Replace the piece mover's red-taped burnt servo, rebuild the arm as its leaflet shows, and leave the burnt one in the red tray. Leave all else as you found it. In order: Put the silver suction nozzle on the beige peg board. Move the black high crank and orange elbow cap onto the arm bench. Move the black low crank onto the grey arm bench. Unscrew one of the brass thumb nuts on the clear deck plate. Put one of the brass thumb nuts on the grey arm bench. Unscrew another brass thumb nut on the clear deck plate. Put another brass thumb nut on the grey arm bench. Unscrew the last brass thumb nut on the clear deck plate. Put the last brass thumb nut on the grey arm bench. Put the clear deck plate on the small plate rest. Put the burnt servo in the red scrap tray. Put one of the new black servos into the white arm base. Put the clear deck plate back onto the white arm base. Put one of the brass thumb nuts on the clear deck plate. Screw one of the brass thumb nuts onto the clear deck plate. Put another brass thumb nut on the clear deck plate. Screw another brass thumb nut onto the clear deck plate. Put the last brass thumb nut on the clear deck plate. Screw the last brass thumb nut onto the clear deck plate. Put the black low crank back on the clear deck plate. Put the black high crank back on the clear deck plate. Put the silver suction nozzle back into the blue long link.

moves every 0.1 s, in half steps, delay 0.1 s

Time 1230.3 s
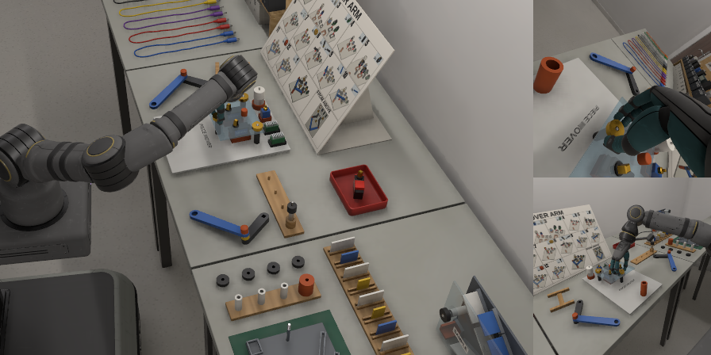C544 R474765571500600500467500594023t513521605i518556606m503557605e428736499

Ri500499500m500495500
R500500498t500505499i500496499m500499500
Rt501513497i500493497m500498498
Rt501518495i500489496m501497498
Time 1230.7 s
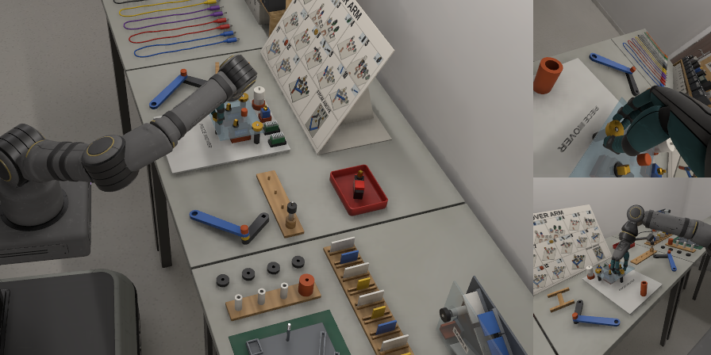C544 R474765571500600500467500594020t513521605i518554606m503554606e428736499

Rt501513497i499491497
hold
Ri499491497
hold
R500500500500504500500t501513496i500490497
R500500500500518500500
R502498500500534500500t501514496m500495498
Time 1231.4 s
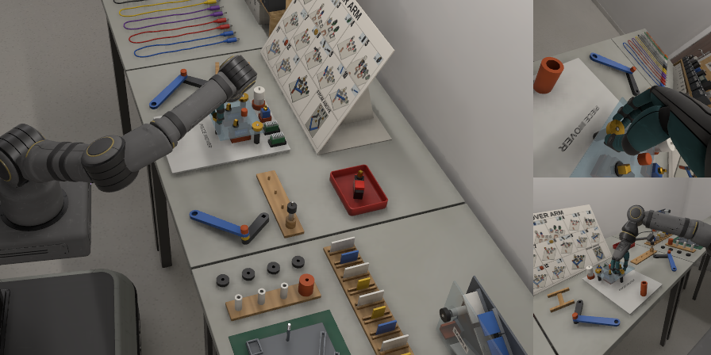C544 R474765571500600500467500595019t513522604i518553605m504554605e427736498

R502498500500552500500i499490497
R502498500500562500500
R502498500500568500500t502515496
R502498500500570500500i499489497
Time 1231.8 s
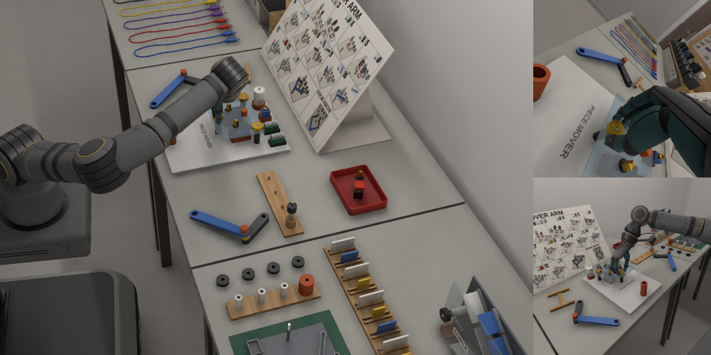C544 R474765571500600499488501599019t513522604i518553605m504554605e424733494

R502500498502572498500t502516495i499488496
R502500498502572498500t502517495m500495498
R502500498502572498500
R502500498500572500500
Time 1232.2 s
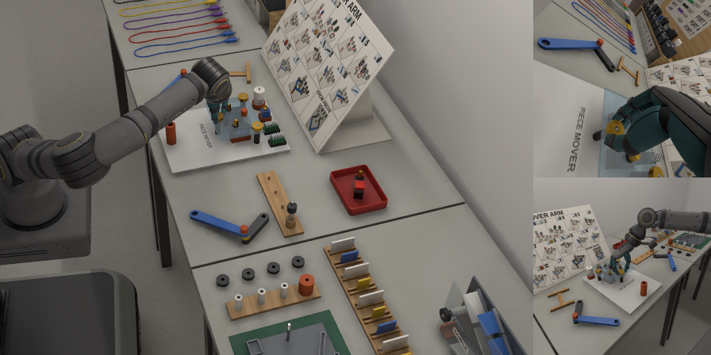C544 R474765571500600500530500595018t513523604i519553606m504554605e413723490

R502500498500572500500
R502500498500572500500e438424540
R502500498500572500500
R502500498500572500500
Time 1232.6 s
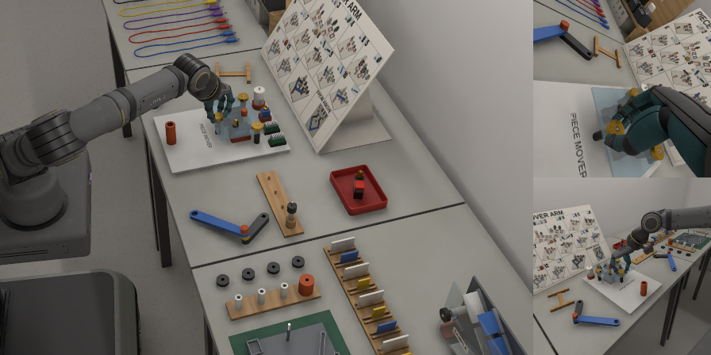C544 R475765571500600500563500577018t513523604i519553606m503554605e404711495

R502500498500572500500
R502500498500572500500
R502500498500572500500
R502500498500572500500
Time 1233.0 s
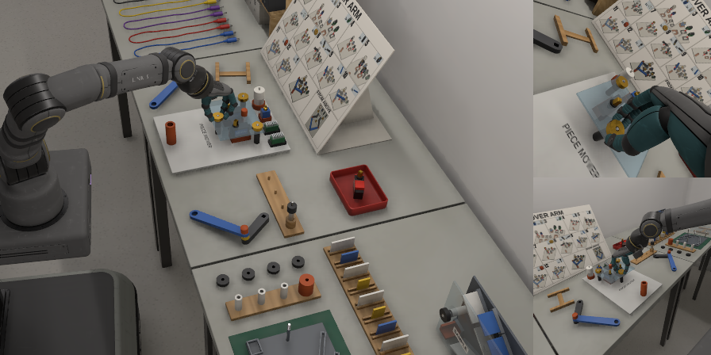C544 R475765571500600500585500553018t513523604i519553606m503553605e396702504

R502500498500572500500
R502500498500572500500
R502500498500574498500
R502498496500574498500
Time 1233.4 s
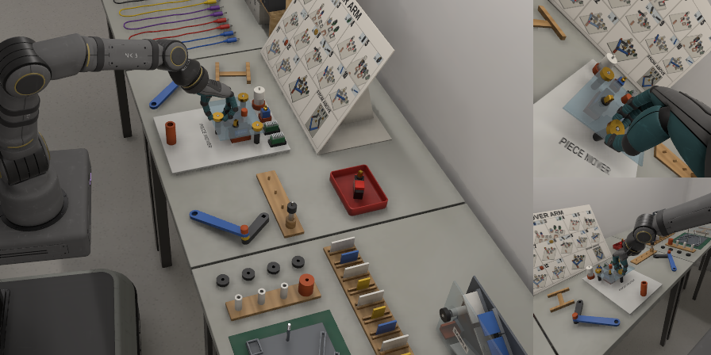C544 R475766571499600500599501512018t513523604i519553605m503553605e388696523

R502498496500572498500
R500498496500572498500
R500500498500572500500
R500500498498572500500e574526498
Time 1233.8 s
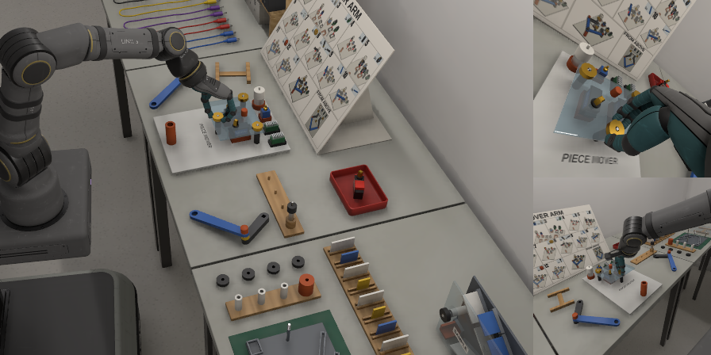C544 R475765571500600500598500479018t513523604i519553605m503553605e391696525

R500500498498572500500e584534496
R502500498498572500500
R502500498500572500500e582542506
R502500498500572500500e580548510
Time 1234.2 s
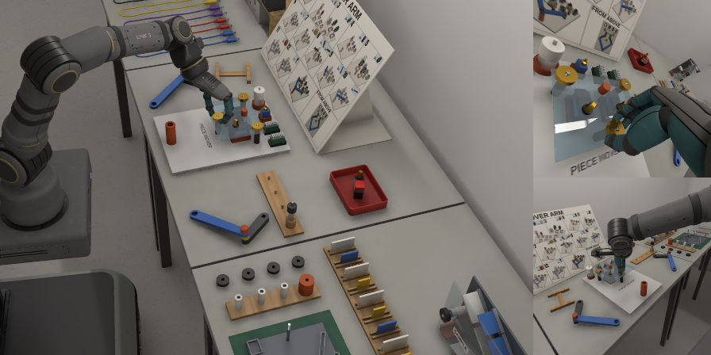C544 R475765571500600500583500444018t513523604i519553605m503553605e402700525

R500500496500568500500
R500500496500560500500t503515496i498489497e556540518
R500500496498540500500t504517495i498488496
Rt503512497i499492497m500497499
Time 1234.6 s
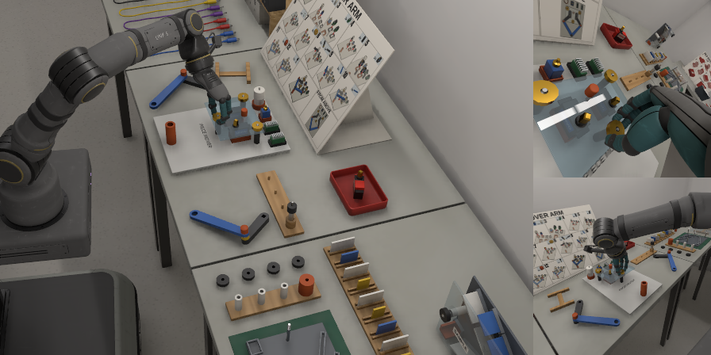C544 R475765571500600500558500418018t513522604i518553605m503553605e413707527

hold
Rt501513497i500491497
hold
Rt501515496i499490497
Rt501511497i499493498
Rt500503500i500498500m500499500
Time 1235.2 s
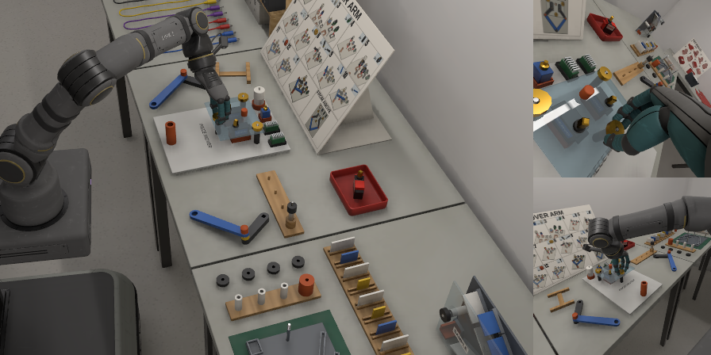C544 R475765571500600499550500413020t514521605i519553606m503553605e415709528

Rt500499500i500501500m500501500
Rt500499500i500501500m500502500
Rt500498500i500502500m500503500
Rt500498500i500503500m500503500
Rt500494499i500508499m500507500
Ri500508499m500508500
Rt499496500i499507500
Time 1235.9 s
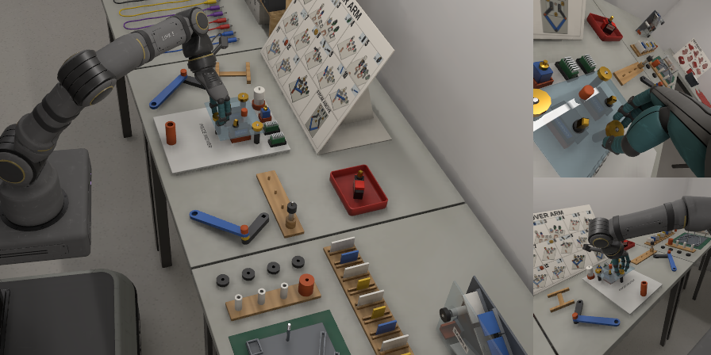C544 R475765571500600499550500413030t514517604i518559605m503559605e415709528

Rt499499500
R500496500
R500490500
R500482500500498500500
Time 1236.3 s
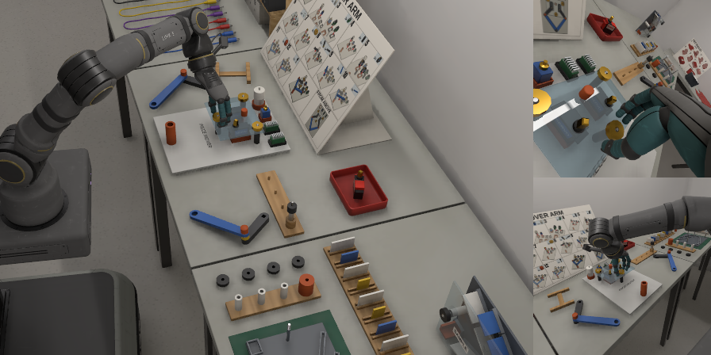C544 R475765571500600499550500413037t513514604i518564605m503563605e415709528

R500480498500482500500
R500480498502464500500
R500486498502438500500
R500492500500420500500
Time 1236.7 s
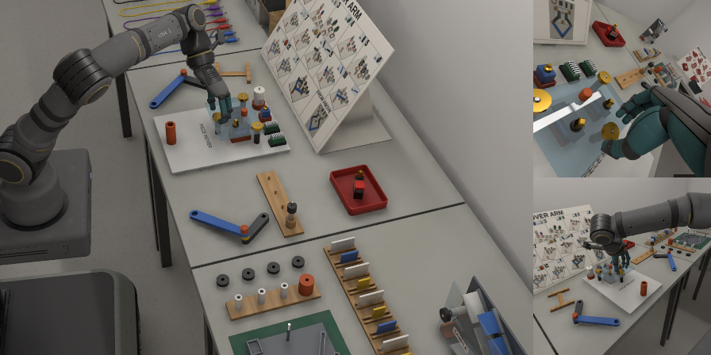C544 R475763571500600500558500419037t513514604i518564605m503564605e414707527

R500496500500408500500
R500498500500402500500
R500498500500400500500
R500500500500398500500e470504416
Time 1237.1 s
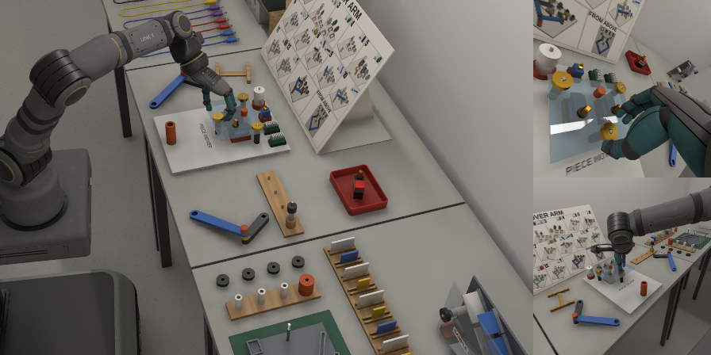C544 R475762571500600500592500460037t513514604i518564605m503564605e404702517

R500500500500398500500
R500498500502400500500
R500496500502400500500e520558396
R500496500502400500500
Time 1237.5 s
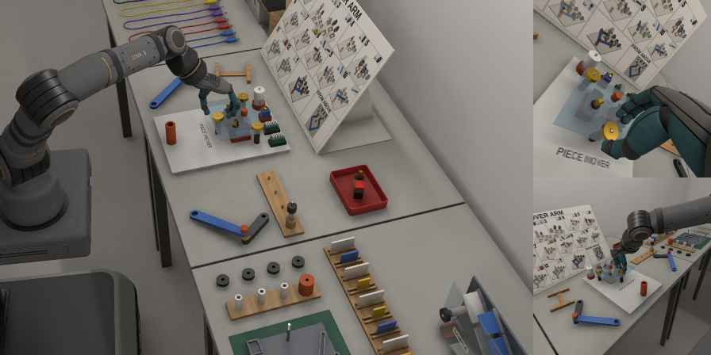C544 R475762571499600499600501506037t513514604i518564605m503564605e402704506

R500498498502398498500
R500498498502398498500e550596422
R500500498500400500500
R500500500500400500500
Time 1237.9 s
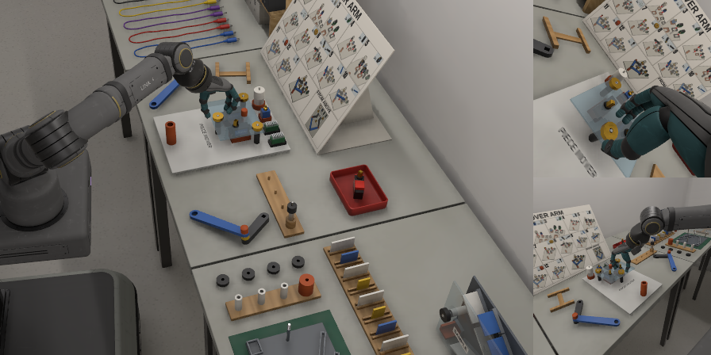C544 R475762571500600500579500561037t513514604i518564605m503564605e409720490

R500502502500398500500e566602480
R500502500500398500500e560586498
R500502500500398500500e552556518
R500502500500398500500e546532534
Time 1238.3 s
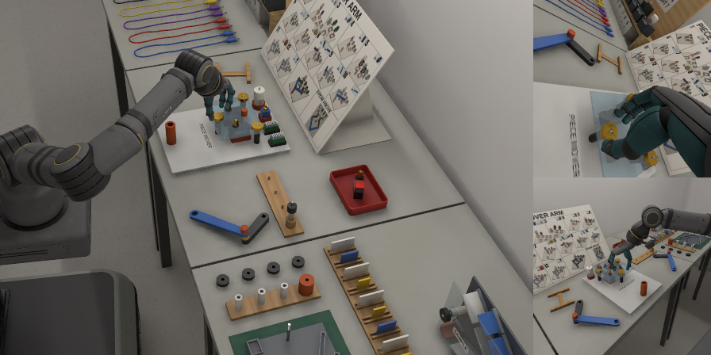C544 R474762571500600500537500593037t513514604i518564605m503564605e419733488

R500500500500398500500e544516548
R500498500502402500500e544506556
R500498500502414500500
R498500500502430500500
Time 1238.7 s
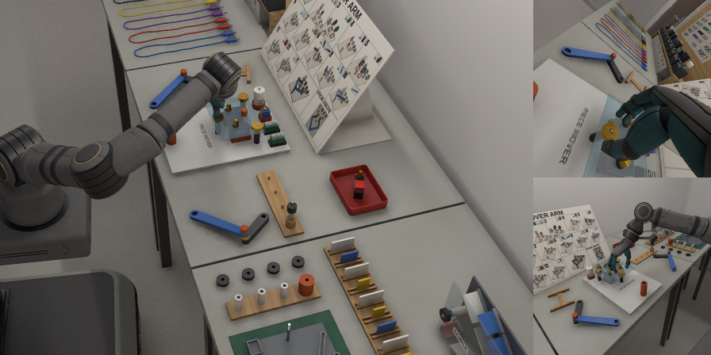C544 R474762571500600500492500600037t513514604i518564605m503564605e424735493

R498508500500454500500e522506534
R498514500
R500518500
R500516500e498494500
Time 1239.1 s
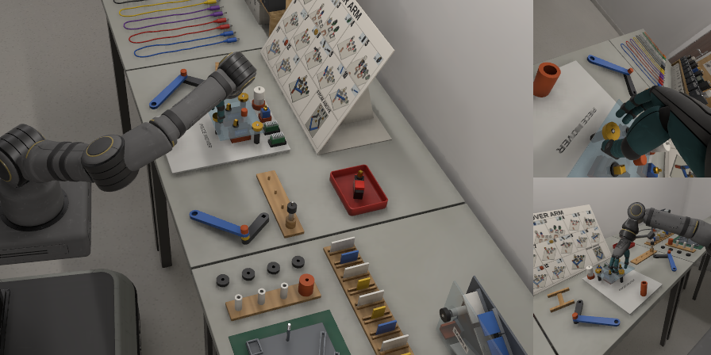C544 R474763571500600500467500594037t513514604i518564605m503564605e428736499

hold
hold
R500502498
hold
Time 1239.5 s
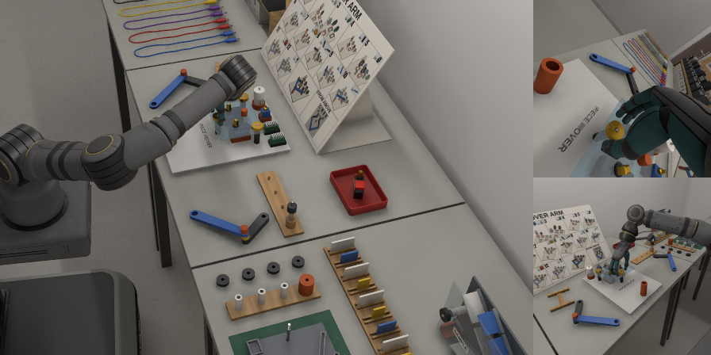C544 R474765571500600500466500594037t513514604i518564605m503564605e427735499

hold
Rt500501500i500499500
Rt500506500i500495500m501496500
hold
Ri500495500m500496500
Rt500504500i500494500m500496500
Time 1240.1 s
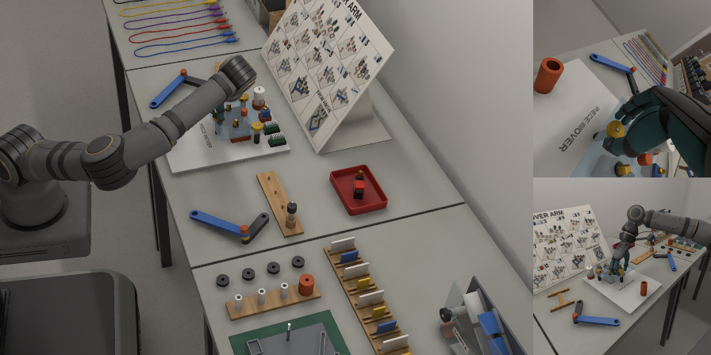C544 R474765571500600500466500594029t513519604i517560605m504560605e427735499

Rt500503500i500494500m500496500
Rt500503500i500494500m500496500
Rt500499500m500496500
Ri500499499m500496500
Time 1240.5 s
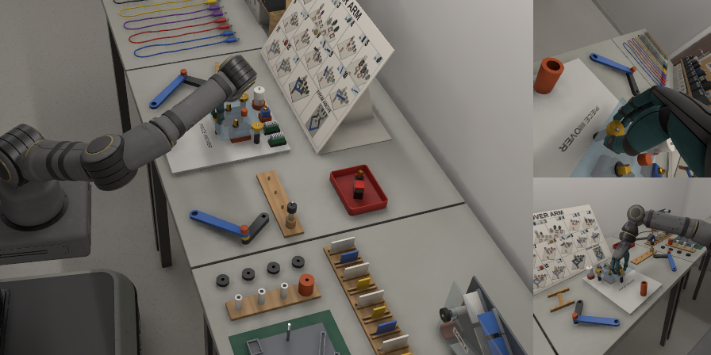C544 R474765571500600500467500594022t513521605i518555606m504555605e427735499

Rm500496500
Rm500498500
Rt500507499i500494499
Rt501512498i500491498m500498499
Rt501511498
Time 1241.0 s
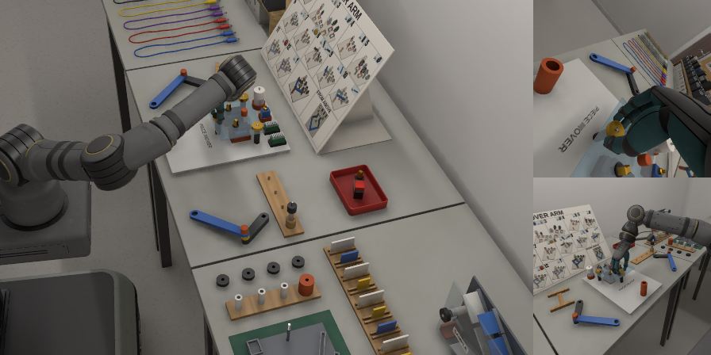C544 R474765571500600500466500594021t513521604i518554605m503554605e427735499

Rt501511497i499491497m500497498
hold
R502500500500510500500
R502500500500526500500t501511497
R502500500500544500500
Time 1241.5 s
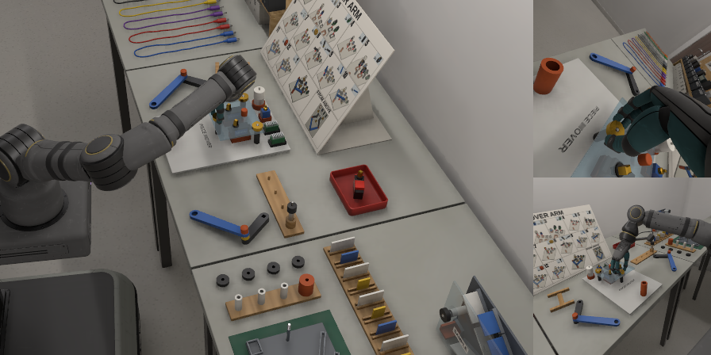C544 R474765571500600500468500595019t513522604i518553605m503553604e427735498

R502500500500558500500t501513497i500490497m500497499
R502500500500566500500t501515496i500489497m500496499
R502500500500572500500
R502500500502572500500
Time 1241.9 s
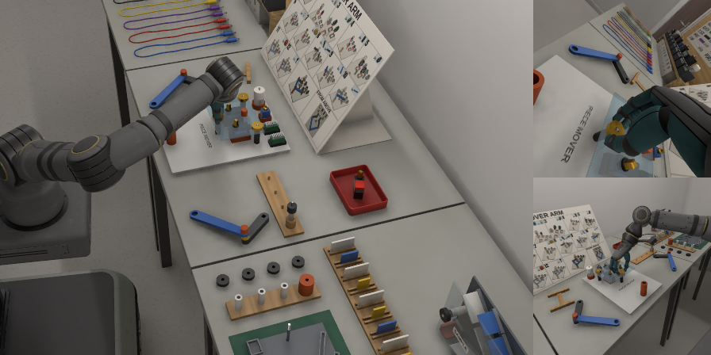C544 R474765571500600499497501600019t513522604i519553605m503553604e423732494

R502500500502572500500i498489496
R502500500502572500500
R502500500500572500500
R502500498500572500500
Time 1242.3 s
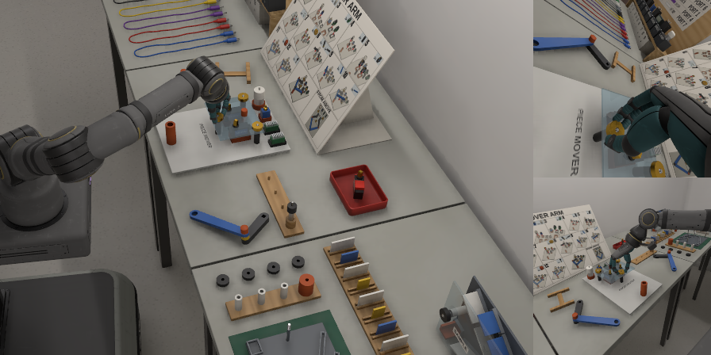C544 R474765571500600500535500594019t512522604i518553605m503553605e414723491

R502500498500572500500
R502500498500572500500e434424548
R502500498500572500500
R502500498500572498500
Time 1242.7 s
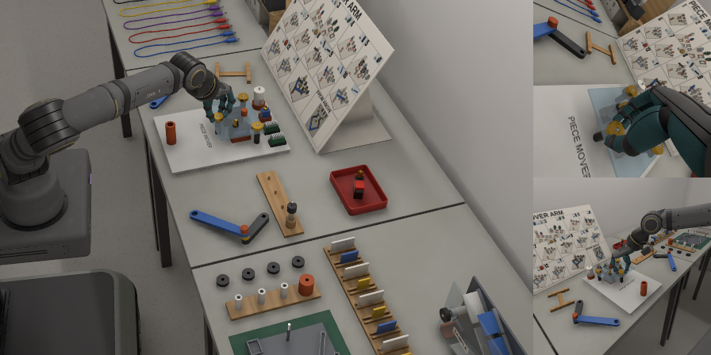C544 R474765571500600500567500574019t512522604i517553605m503553605e404711495

R502500498500572498500
R502500498500572500500
R502500498500572500500
R502500498500572500500
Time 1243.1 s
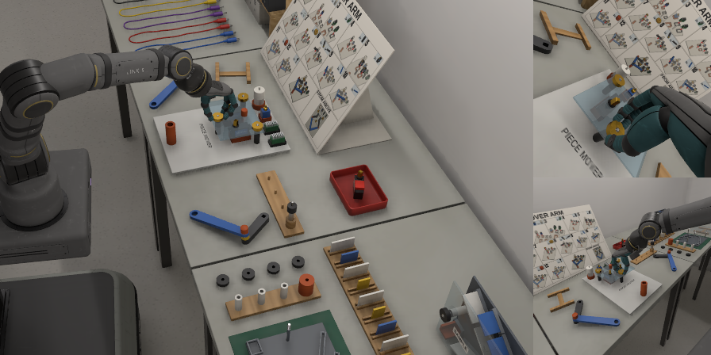C544 R475765571500600500590500544019t512522604i517553605m503553605e394700508

R500500498500572500500
R500498498500572500500
R502498498500572500500
R502498496500572498500
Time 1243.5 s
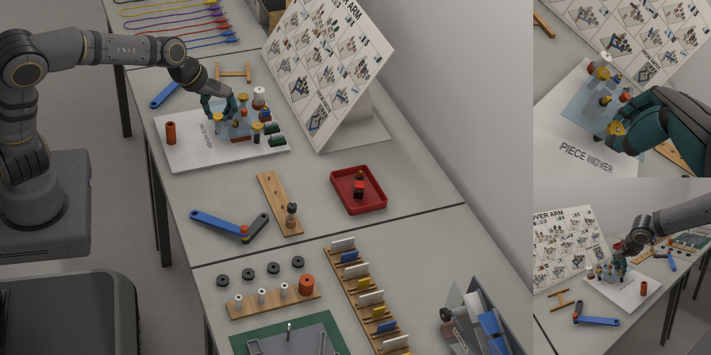C544 R475765571500600500600500508019t512522604i517553605m503553605e387696523

R500500498498572498500
R500500498498574498500
R500500498498574500500
R500500498500574500500e578528496
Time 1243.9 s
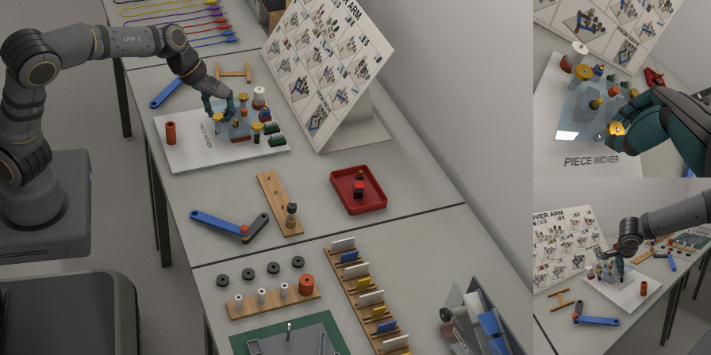C544 R475765571500600500595500470018t512522604i517553605m503553605e392697526

R500500498500572500500e586536496
R500500498500572500500e588544498
R500500498500572500500e586550504
R500500498500568500500
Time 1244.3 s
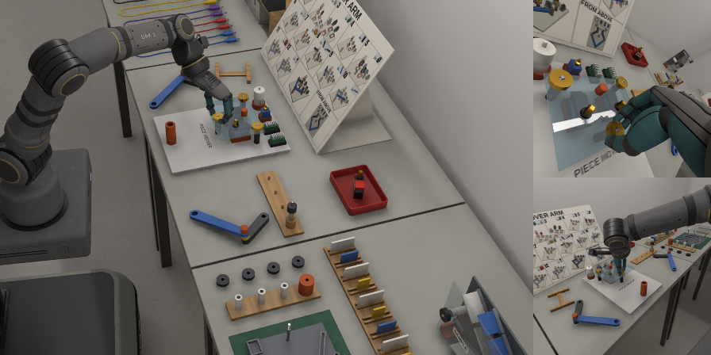C544 R475765571500600500577500436019t512522604i517553605m503553605e404701525

R500500498500564500500
R498500498498550500500
hold
hold
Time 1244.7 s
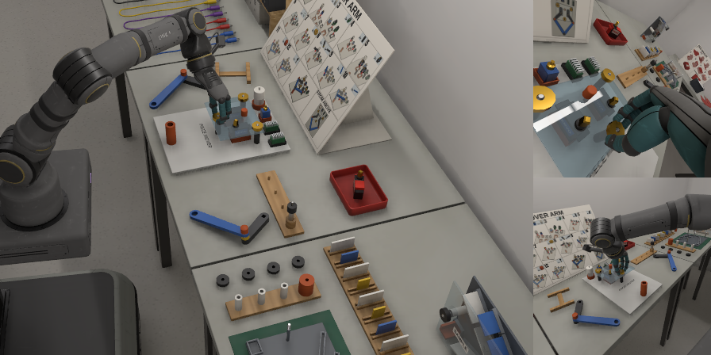C544 R475765571500600500551500414018t512522604i517553605m503553605e414708529

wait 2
Rt502514496m501497499
Rt501507499i500494499m500498500
Rt500499500i500501500m499500500
Rm500501500
Rt500498500i500501500m500502500
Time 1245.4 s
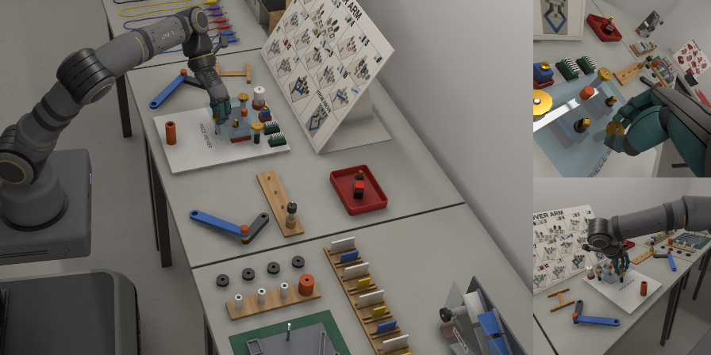C544 R475765571500600499549499413021t513521604i518555606m502554605e415709529

Rt500498500i500502500m500503500
Rt500497500i500503500m500504500
Rt500494500i499509499m500508500
Rt500495500
Rt500497500i500505500m501505500
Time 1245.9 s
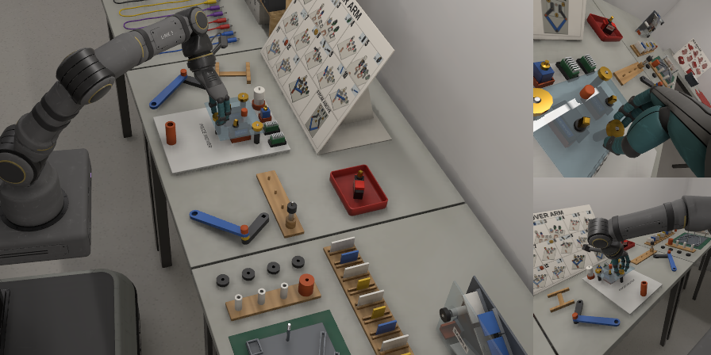C544 R475765571500600499550499413031t513517604i518561605m503560605e415708529

hold
R500494498
R500486498
R500480496502490500500
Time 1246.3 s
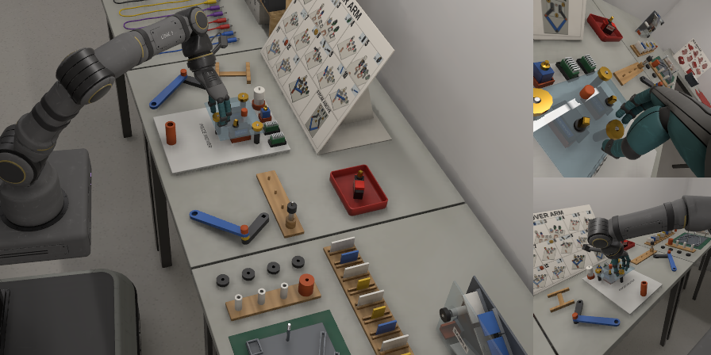C544 R475765571500600499550499413036t512515604i518564605m504564605e414708529

R500478498502474500500
R500484498500450500500
R500488498500428500500
R500494498500412500500e448468444
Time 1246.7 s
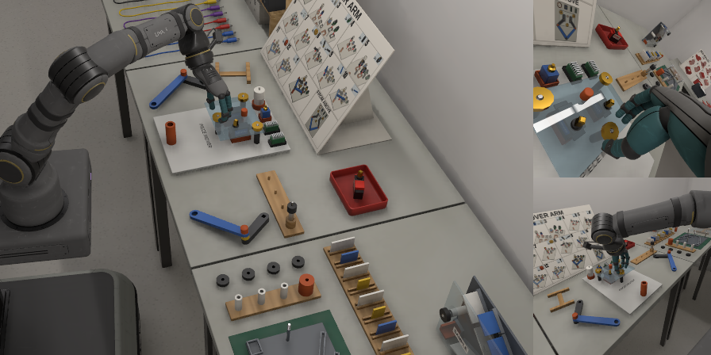C544 R475762571500600500562500421036t512515604i518564605m504564605e412706527

R500496498500404500500
R500498500500402500500
R500500500500400500500
R500500500500400500500e480512414
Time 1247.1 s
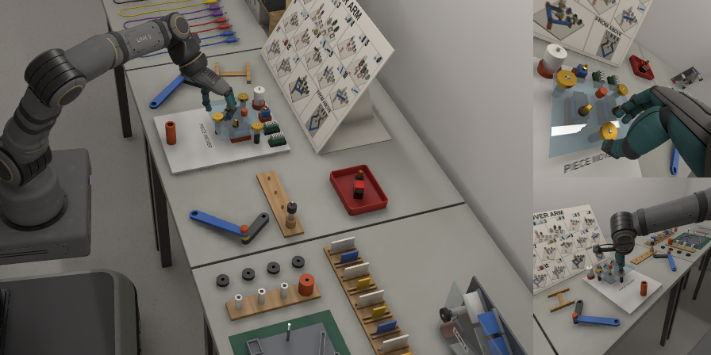C544 R475762571500600500592500460036t512515604i518564605m504564605e404702518

R500498500500398500500
R500496498500400500500
R500496498502400500500e528566396
R500498498502400500500
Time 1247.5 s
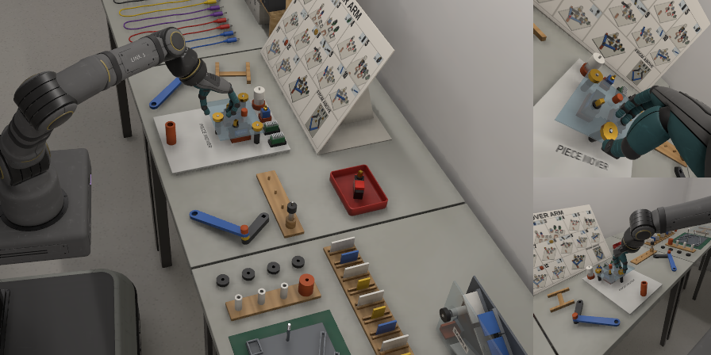C544 R475762571500600499599500513036t512515604i518564605m504564605e402705505

R500498500502398500500
R502500500500398500500e556602428
R502500500500398500500
R502502500500398500500
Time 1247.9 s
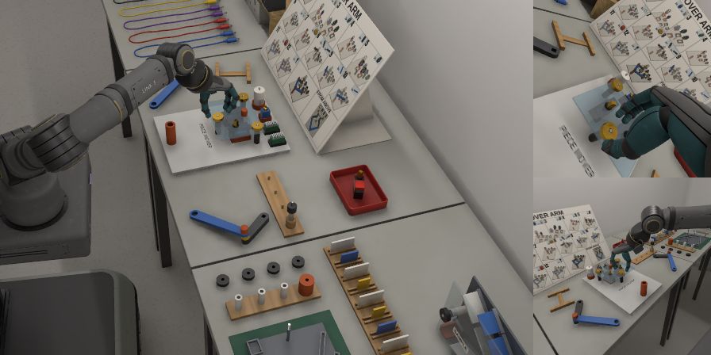C544 R474762571500600500575501567036t512515604i518564605m504564605e410721489

R500502498500398500500
R500502498502398500500e554570506
R500502498502398500500e548546524
R500502500500398500500e544524540
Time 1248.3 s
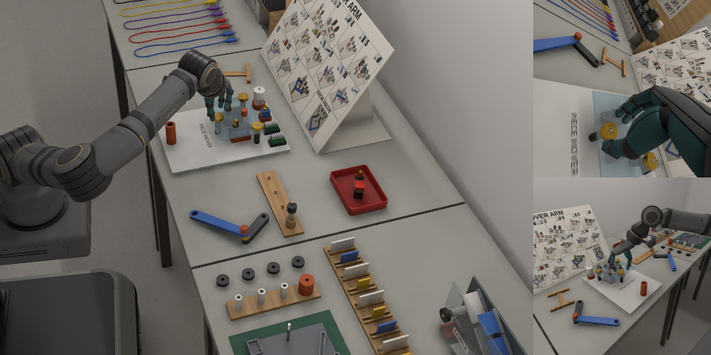C544 R475762571500600500537500593036t512515604i518564605m504564605e417731487

R498500500500398500500e546512552
R498500502500408500500e542502558
R498498502502420500500
R500502500502444500500
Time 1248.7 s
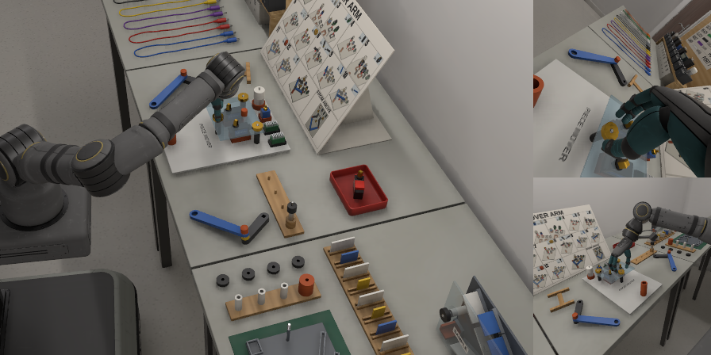C544 R474762571500600500486500599036t512515604i518564605m504564605e424735494

R500510500500466500500
R502516500
R500520500e500498502
R500516500
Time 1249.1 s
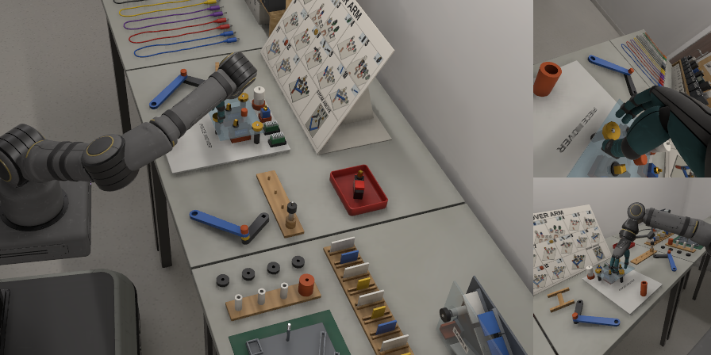C544 R474763571500600500466500594036t512515604i518564605m504564605e428736499

R500510500
hold
hold
hold
Rt500503500i500496500m500497500
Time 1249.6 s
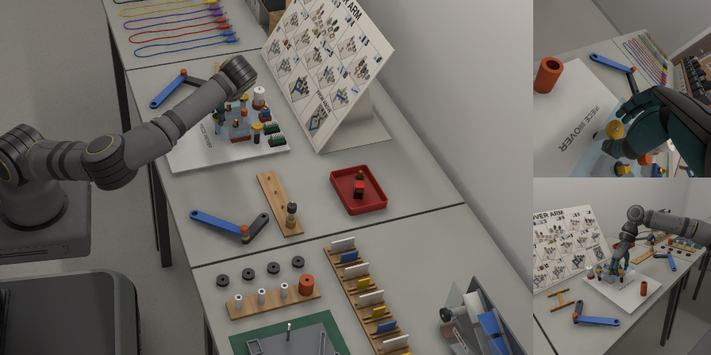C544 R474765571500600500466500594036t512515604i518564605m504564605e428735499

Rt500505500i500494500m500495500
hold
Rt500504500i500494500m500495500
Rt500504500i500494500m500495500
